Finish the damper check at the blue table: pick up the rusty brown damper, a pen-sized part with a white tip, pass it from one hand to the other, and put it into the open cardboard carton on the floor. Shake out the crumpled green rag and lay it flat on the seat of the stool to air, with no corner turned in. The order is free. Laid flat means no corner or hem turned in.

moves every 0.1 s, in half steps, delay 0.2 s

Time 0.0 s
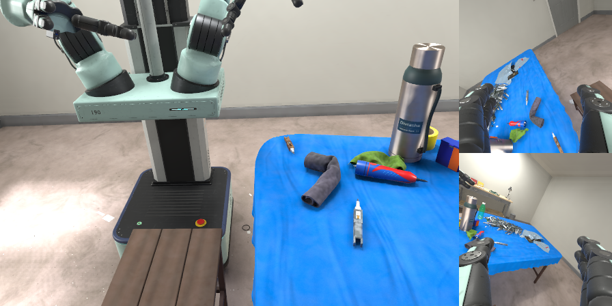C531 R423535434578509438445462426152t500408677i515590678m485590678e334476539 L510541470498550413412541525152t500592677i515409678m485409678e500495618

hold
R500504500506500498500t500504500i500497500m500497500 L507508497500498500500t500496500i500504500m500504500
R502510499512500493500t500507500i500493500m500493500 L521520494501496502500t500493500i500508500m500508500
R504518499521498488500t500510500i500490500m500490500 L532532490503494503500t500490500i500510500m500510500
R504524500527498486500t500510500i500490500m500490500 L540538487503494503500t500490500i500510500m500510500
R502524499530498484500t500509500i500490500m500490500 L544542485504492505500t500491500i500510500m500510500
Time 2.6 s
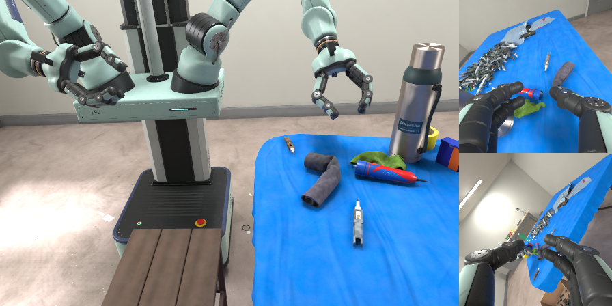C531 R428566434592514464470585457033t500469677i515524678m485524678e337487510 L566600456514560421403525502048t500538676i515468678m485468678e542502579

R502526499528498485500t500502500 L535544495503494501500t500499500
R503520501525498486500t500507498i500496499m500496499 L529536497503496501500
R503514501517498489500t500515495i500490497m500490497 L523528498
R500508500510498494500t500499500i500501500m500501500 L515516499
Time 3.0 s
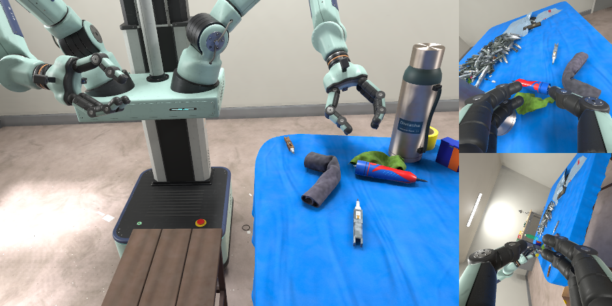C531 R429571434594510468481595477026t500474676i515522678m485522678e337492504 L574610454516561422403523499048t500536677i515466678m485466678e550509575

Rt500495503i500505502m500505502 L504506500500498500500
R500502500i500507502m500507502 L500500500
hold
R500500500t500499500
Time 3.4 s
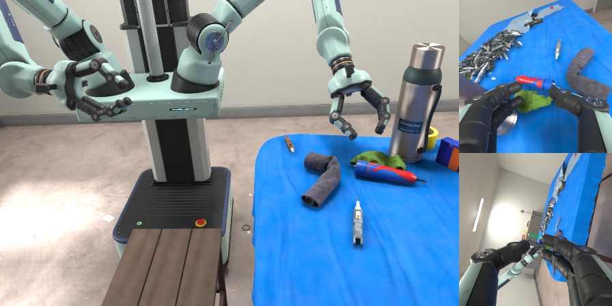C531 R429572434595509470486598483022t500477676i515521678m485521678e337494501 L577614454516561423403523498048t500536677i515465678m485465678e553513574

L500512496
L502534489
L505552481
L505558481
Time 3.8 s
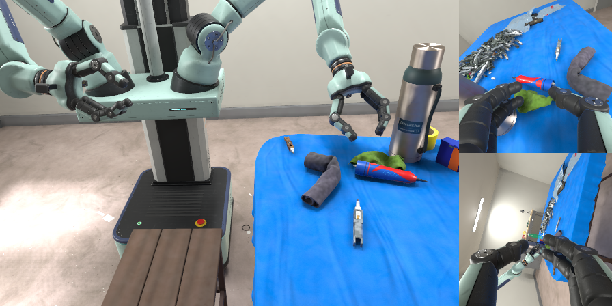C531 R429572434595509470485597483025t500475677i515523678m485523678e337494500 L577615453516561423403523498048t500536677i515465678m485465678e553513573

L501550487
L502538493e514520475
L501530497e510512481
L499528498e510516488
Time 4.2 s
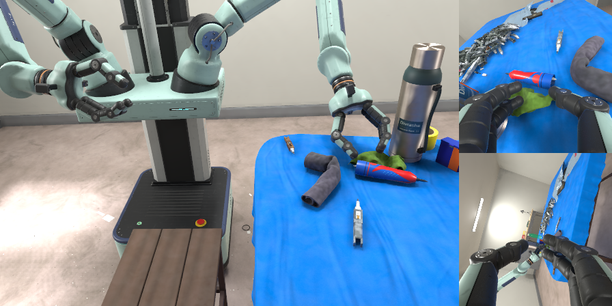C531 R429573434595509469485597483025t500475677i515523678m485523678e337494501 L578627450516561422403523498048t500536677i515465678m485465678e559522568

L498520501e507514497
L500508500e502504499
Lt500498500i500502500m500502500e499500498
Lt500495500i500505500m500505500
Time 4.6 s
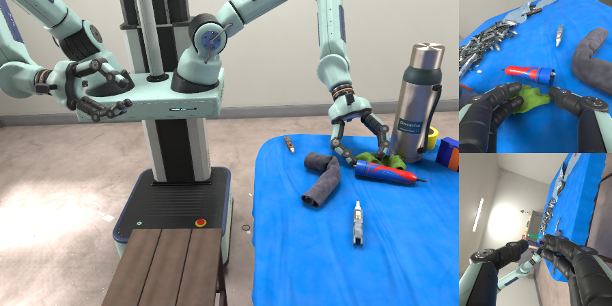C531 R429573434595509469485597483025t500475677i515523678m485523678e337494500 L578631449516561422403523498047t500536677i515465678m485465678e562525566

L501502502502500499500
L503502501t500495500i500505500m500505500
Lt500495500i500505500m500505500
Lt500495500i500505500m500505500
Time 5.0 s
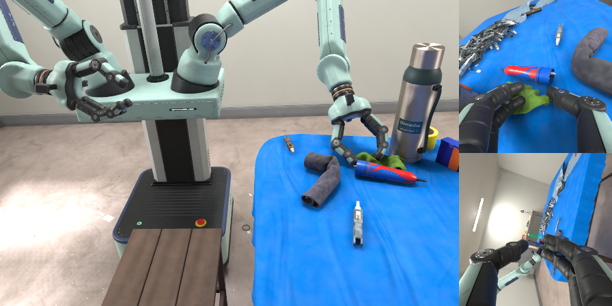C531 R429573434595509470485597483025t500475677i515523678m485523678e337494501 L578632449516561423403523498039t500531676i515470678m485470678e561525565

Lt500495500i500505500m500505500
L500500500t500495500i500505500m500505500
Lt500495500i500505500m500505500
Lt500495500i500505500m500505500
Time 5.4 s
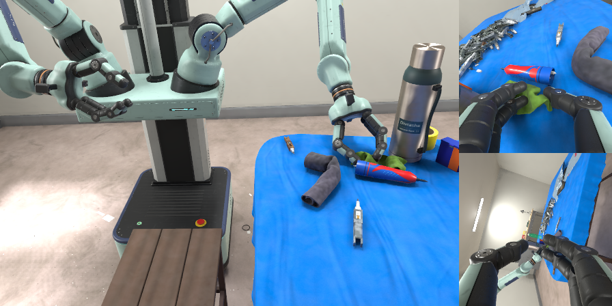C531 R429573434595509470485597483025t500475677i515523678m485523678e337494501 L578632450516562423403523498027t500525676i515475678m485475678e561525565

Lt500496500i500505500m500505500
Lt500496500i500505500m500505500
Lt500496500i500505500m500505500
Lt500496500i500505500m500506500
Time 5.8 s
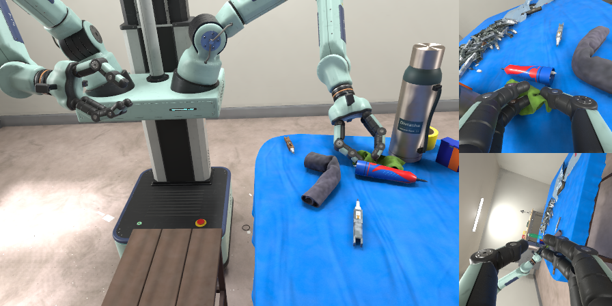C531 R429573434595509470485597483025t500475677i515523678m485523678e337494501 L578632450516562423403523498016t500520676i515481678m485480678e561525565

Lt500496500i500505500m500506500
R500500500 Lt500496500i500505500m500506499
Lt500496500i500505500m500507499
Lt500496500i500505500m500507499
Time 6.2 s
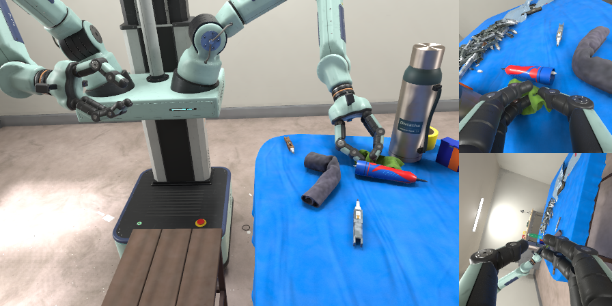C531 R429573434595509470485597483025t500475677i515523678m485523678e337494501 L578632450517561423403524498007t500515676i515487678m485484679e561525565

Lt500496500i500505500m500507499
Lt500495500i500505500m500508499
Lt500495500i500506500m500508499
Lt500495500m500508499
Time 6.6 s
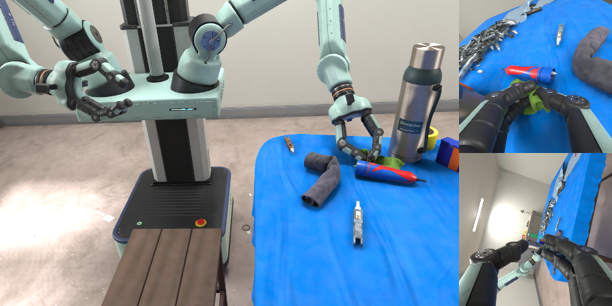C531 R429573434595509470485597483025t500475677i515523678m485523678e337494501 L578631450517561423403524498000t500510676i515492678m485487679e561525565

Lm500509498
L497504499t500488495i500511495m500512495
R502506499508500499500 L493482498t500478488i500520490m500521490
R504512499516500496500 L489454498t500470482i500527486m500527486
R504516500524498495500 L487422499t500474485i500523488m500522489
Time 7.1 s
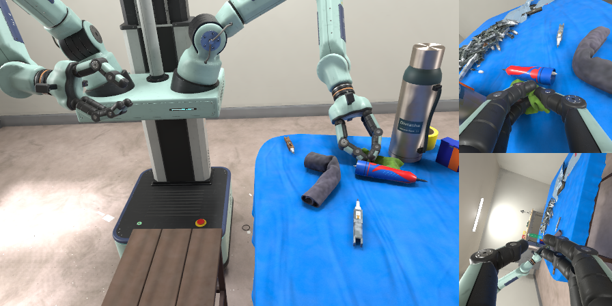C531 R429573434595509470485597483025t500475677i515523678m485523678e337494501 L578631450517561423403524498000t500508678i515493680m485490680e561525565

R504522500532498494500 L484404498t500480489i500518491m500518492
R507524502536498493500 L477396496500502500500t500484492i500514493m500514494
R506526500536498493500 L470398494501506502500t500481490i500517492m500516492
R506524500536498495500 L455408494501514502500t500478488i500519490m500519491
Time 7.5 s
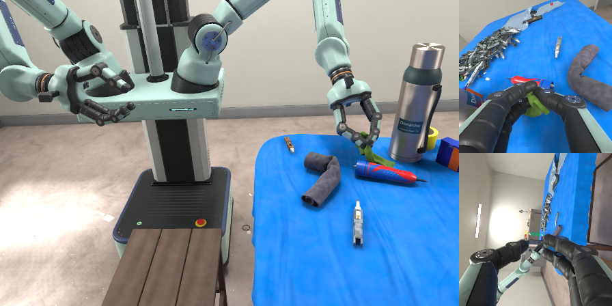C531 R430576435595511472489599500025t500475677i515523678m485523678e338496498 L576617449517562423403523498000t500507677i515494679m485492679e554513567

R507524502536498495500 L439420491501524504500t500476487i500521490m500521490
R507524502536498493500 L427442489502532506500t500473485i500523488m500523489
R506526500536498493500 L420464488502536506500t500471482i500525486m500525487
R508526499536498495500 L418480487502538506500
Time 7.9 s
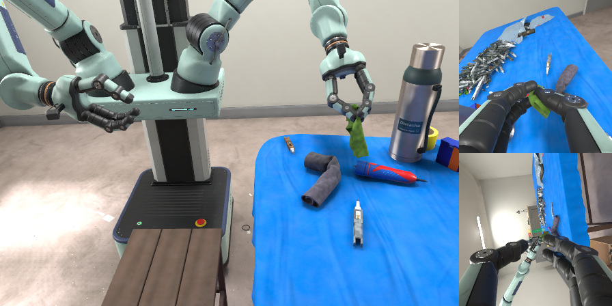C531 R432581435596513477493596527025t500475677i515523678m485523678e340499494 L566597448509563423403522507000t500507677i515494679m485492679e544502572

R508524499536498495500 L418486487502538506500
R507526502536498493500 L420490488502538506500
R506526500536498493500 L420490486502540506500
R506526500536498493500 L418490487503540507500
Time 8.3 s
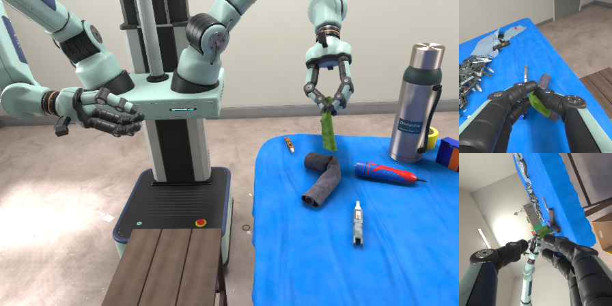C531 R434587435597514482497586552025t500475677i515523678m485523678e342503490 L548591446486565425407518533000t500507677i515495679m485492679e547506576

R508524499536498493500 L418490487505538507500
R506526500536498495500 L418490487504538505500t500472483
R506526500536498495500 L418488487504538505500t500475486i500522489m500522490
R507526502536498493500 L420490486505538507500t500480490i500517492m500518492
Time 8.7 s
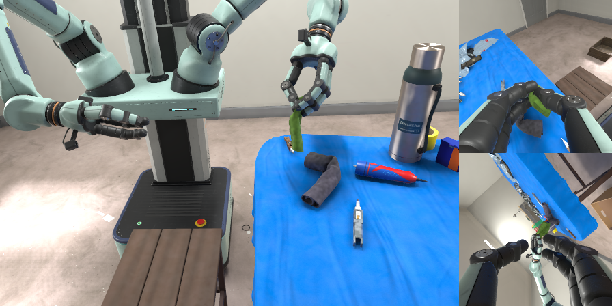C531 R435592435598512487501569573025t500475677i515523678m485523678e344508485 L530589443464566434419514558000t500507677i515495679m485492679e553513573

R507526502536498493500 L418490487505538507500t500486493i500513494m500513494e527534442
R506526500536498493500 L415490485504538505500
R508524499536498493500 L418490487504538505500
R506528500536498493500 L417488485504536505500
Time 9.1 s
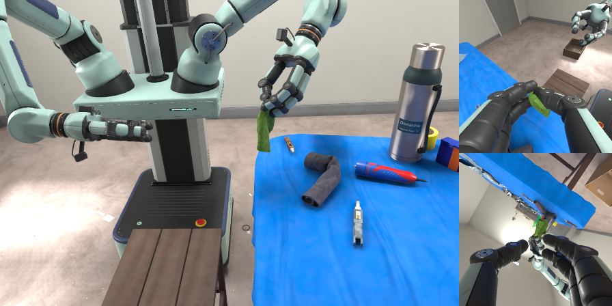C531 R437598435599511492502546589025t500475677i515523678m485523678e346514480 L511587441445566449438509578000t500507677i515495679m485492679e558519562

R506526500534498493500 L417488485504536505500
R506524500534498493500 L417488485502538506500
R506524500532498494500 L418490487502538506500
R504520500526498494500 L420492486504534505500
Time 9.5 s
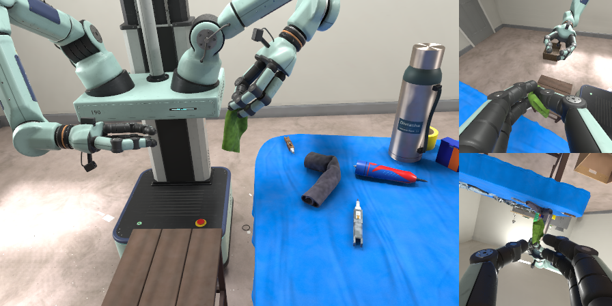C531 R438603435600507496503521598025t500475677i515523678m485523678e348521476 L493585438431565468462504592000t500507677i515495679m485492679e560524546

R503514501518498497500 L424490486504532505500
R501506502510500498500 L438492489503528503500
R502502499504500499500 L457494493501520504500
R500500500 L475496497501510502500
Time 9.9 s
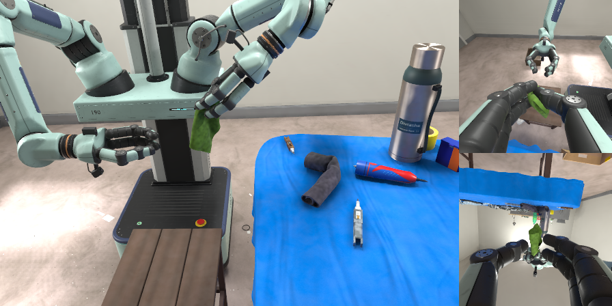C531 R439608435600504498502502600025t500475677i515523678m485523678e350526473 L476583435423562489487501599000t500507677i515495679m485492679e559530527

hold
hold
hold
hold
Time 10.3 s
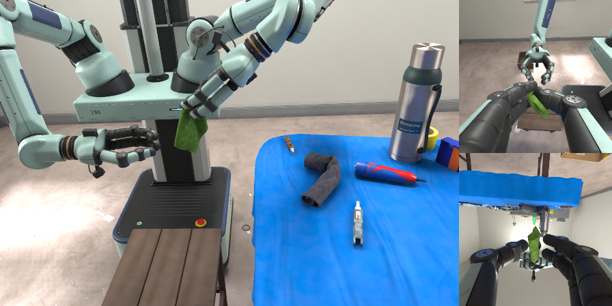C531 R439608435600503498502500600025t500475677i515523678m485523678e350527472 L470582435421562497497500600000t500507677i515494679m485492679e557532519

hold
hold
hold
hold
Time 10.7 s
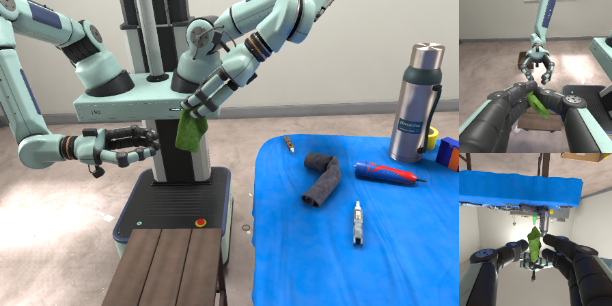C531 R439608435600503498502500600025t500475677i515523678m485523678e350527472 L470582435421562497496500600000t500507677i515495679m485492679e557532519

hold
hold
hold
hold
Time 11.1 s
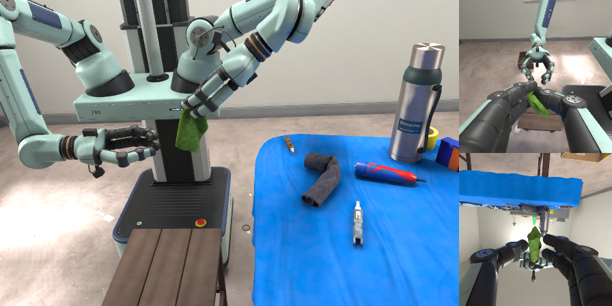C531 R439608435600503498502500600025t500475677i515523678m485523678e350527472 L470582435421562497496500600000t500507677i515495679m485492679e557532519

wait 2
R519504495500492500500
R539508489500484500500
R551512489500478500500
R553512488500478500500
R553512488500478500500
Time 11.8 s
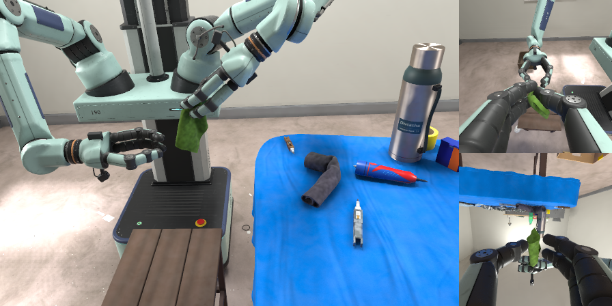C531 R445609434600503506494500600025t500475677i515523678m485523678e353530471 L470582435421562497496500600000t500507677i515495679m485492679e557532519

R553510486500480500500
R548508492500484500500
R542506499500490500500
R536502504500496500500
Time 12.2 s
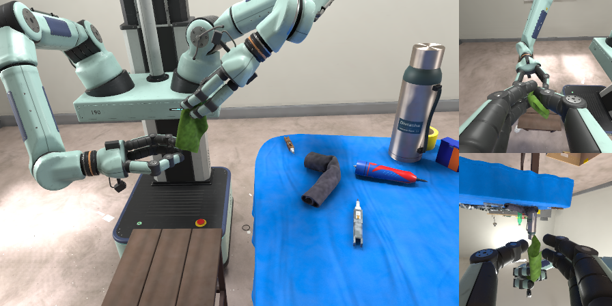C531 R456612432597503523477500597025t500475677i515523678m485523678e363539467 L470582435421562497496500600000t500507677i515495679m485492679e557532519

R532502505
R529502508
R527500509500500500500
R517500504
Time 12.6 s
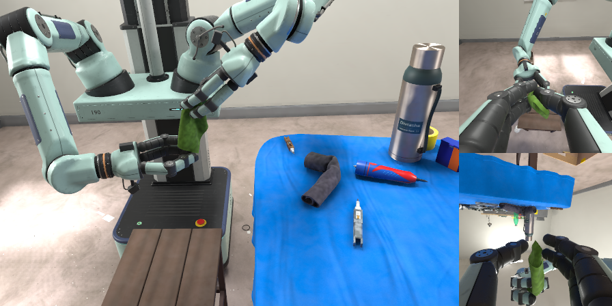C531 R464612433597503526474500597025t500475677i515523678m485523678e369543466 L470582435421562497496500600000t500507677i515495679m485492679e557532519

hold
R500500500
Rt500502500i500498500m500498500
Rt500505500i500495500m500495500
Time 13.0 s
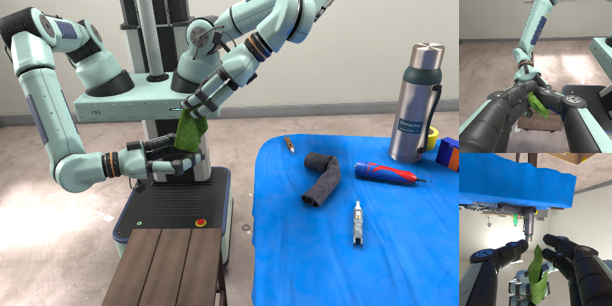C531 R467612434596503526474500597025t500475677i515523678m485523678e372543467 L470582435421562497496500600000t500507677i515495679m485492679e557532519

hold
Rt500505500i500495500m500495500
Rt500505500i500495500m500495500
Rt500505500i500495500m500495500
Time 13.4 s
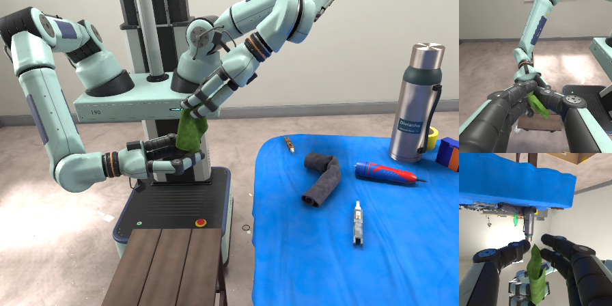C531 R467612434597503526474500597017t500479677i515519678m485519678e372543467 L470582435421562497496500600000t500507677i515495679m485492679e557532519

Rt500505500i500495500m500495500
Rt500505500i500495500m500495500
Rt500505500i500495500m500495500
Rt500505500i500495500m500495500
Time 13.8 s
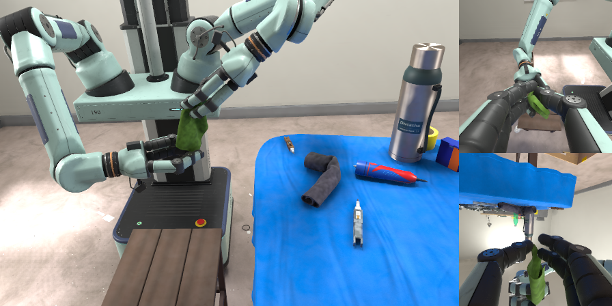C531 R467612434597503526474500597005t500485677i515513678m485513678e372543467 L470582435421562497496500600000t500507677i515495679m485492679e557532519

Rt500505500i500495500m500495500
Rt500505500i500495500m500495500
Rt500505500i500495500m500495500
Rt500506497i500495498m500494497
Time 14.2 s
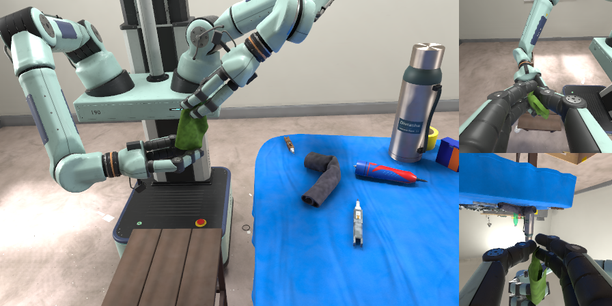C531 R467612434597503526474500597000t500491677i515508678m485508678e372543467 L470582435421562497496500600000t500507677i515495679m485492679e557532519

Rt500517491i500486494m500485493
Rt500527484i500479489m500477488
Rt500528483i500478488m500476487
Rm500476488
Ri500480489
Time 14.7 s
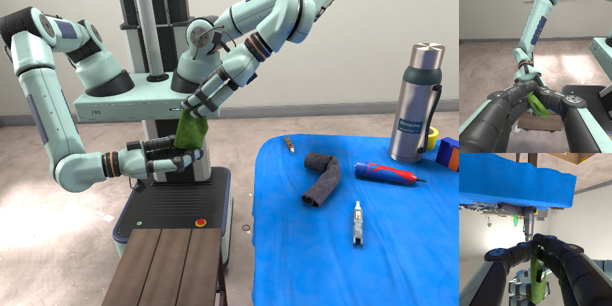C531 R467612434597503526474500597000t500494676i515503677m485506678e372543467 L470582435421562497496500600000t500507677i515495679m485492679e557532519

hold
hold
hold
hold
